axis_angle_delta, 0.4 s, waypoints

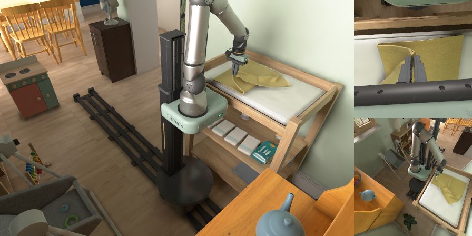R 47 319 1003, 0 0 -100, -100 -3 0, 4. Base. Camera 740 -731 1689, -57 50 -65, 66 75 1

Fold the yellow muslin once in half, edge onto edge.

position: -8.2 0.0 -3.3; rotation: -0.01 -0.07 -1.00 1.7; gripper: 0.6
base: -0.1 0.0 0.0
